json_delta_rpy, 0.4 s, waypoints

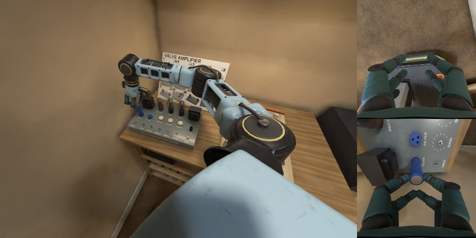R 600 -245 956, 16 10 -98, -41 91 3, 21, tips 18 -19 131, 19 19 130, -19 5 126, -19 -6 126. L 51 316 418, -10 0 -99, 98 -17 -10, 40, tips 19 28 131, 19 -28 131, -19 -28 131, -19 27 131. Base. Head -47 50. Camera 105 -56 1400, 44 -47 -77, -73 -68 0

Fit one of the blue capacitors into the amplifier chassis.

{"right": {"position": {"x": -0.6, "y": -0.2, "z": -10.3}, "rotation": {"roll": 0.1, "pitch": 0.2, "yaw": 0.0}, "grip": 0.06, "thumb": {"thumb_x": 0.1, "thumb_y": 19.7, "thumb_z": -7.6}, "index": {"index_x": -1.0, "index_y": -32.0, "index_z": -17.0}, "middle": {"middle_x": 0.0, "middle_y": -15.7, "middle_z": -8.9}, "ring": {"ring_x": 0.0, "ring_y": 16.2, "ring_z": -9.3}}, "left": {"thumb": {"thumb_x": 0.0, "thumb_y": 0.1, "thumb_z": 0.0}, "index": {"index_x": 0.0, "index_y": 0.4, "index_z": 0.3}, "middle": {"middle_x": 0.0, "middle_y": -0.5, "middle_z": 0.3}, "ring": {"ring_x": 0.0, "ring_y": 0.6, "ring_z": 0.2}}}
